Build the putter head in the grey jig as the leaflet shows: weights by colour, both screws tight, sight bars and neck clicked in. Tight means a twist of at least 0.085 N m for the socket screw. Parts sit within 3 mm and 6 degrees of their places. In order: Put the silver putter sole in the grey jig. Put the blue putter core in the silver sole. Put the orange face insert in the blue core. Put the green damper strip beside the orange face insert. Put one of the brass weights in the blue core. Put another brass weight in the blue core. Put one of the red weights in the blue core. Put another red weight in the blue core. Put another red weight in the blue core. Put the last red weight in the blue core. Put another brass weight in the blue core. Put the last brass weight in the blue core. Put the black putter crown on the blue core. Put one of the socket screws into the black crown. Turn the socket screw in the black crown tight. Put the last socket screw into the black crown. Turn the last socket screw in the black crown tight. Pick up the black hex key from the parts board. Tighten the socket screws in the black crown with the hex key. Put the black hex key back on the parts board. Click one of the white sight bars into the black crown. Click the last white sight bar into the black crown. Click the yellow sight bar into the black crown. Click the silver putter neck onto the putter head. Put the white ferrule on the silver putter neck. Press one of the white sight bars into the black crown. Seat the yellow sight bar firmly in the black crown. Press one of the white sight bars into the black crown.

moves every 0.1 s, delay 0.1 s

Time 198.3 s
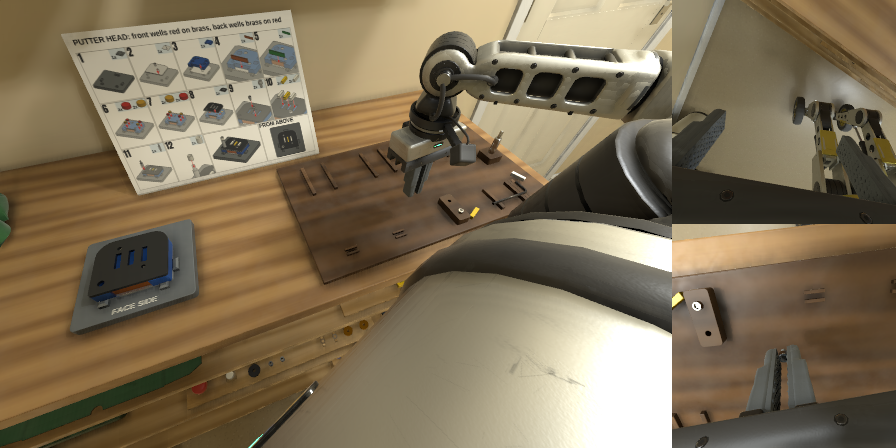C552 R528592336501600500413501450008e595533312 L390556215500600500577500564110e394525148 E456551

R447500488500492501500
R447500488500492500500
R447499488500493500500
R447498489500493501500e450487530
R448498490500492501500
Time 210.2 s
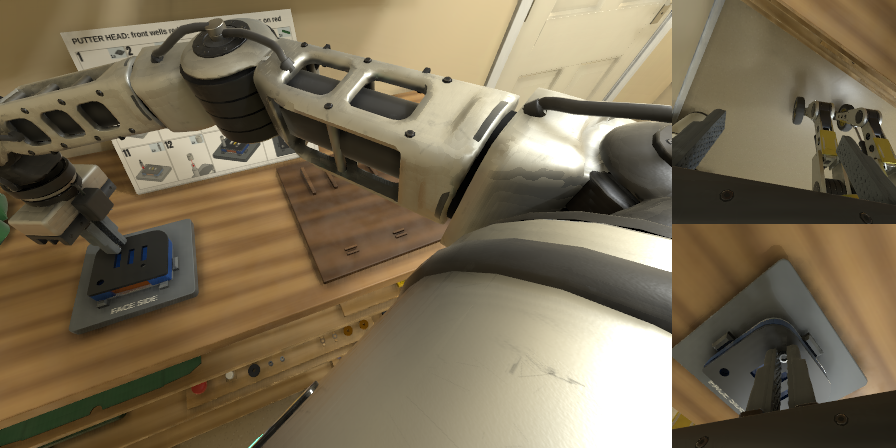C552 R405597310500600500526500597008e477530310 L390555215500600500577500564110e394525148 E456551

R500500500500558500500
R500500500500557500500e499495500
R500500500500557500500
R500500500500558500500
R500500500500558500500
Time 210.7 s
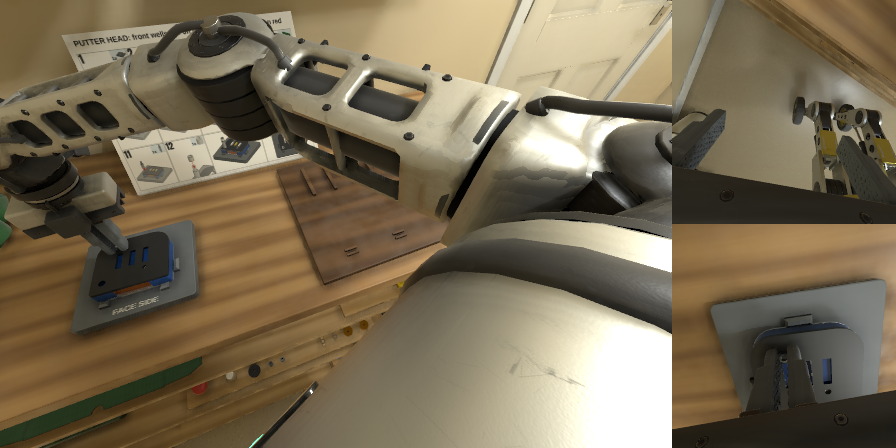C552 R406598310500600500597500523008e476529310 L390556215500600500577500564110e395526148 E456551

R500500500500558500500
R500500500500558500500
R500500500500558500500
R500500500500554500500
R500500500500534500500
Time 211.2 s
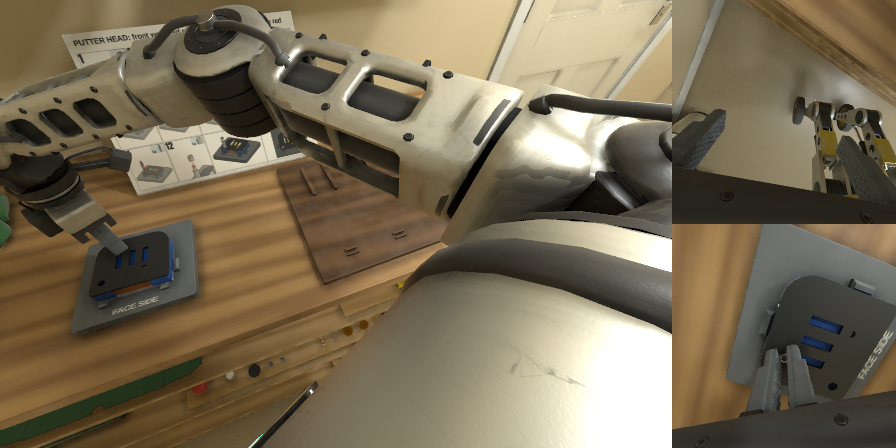C552 R406598310500600500567500425008e476528310 L390556215500600500577500564110e395526148 E456551

R500500500500512500514
R500500500500502500509
R500500500500496500500
R500500500500476500500
R500500500500454500500
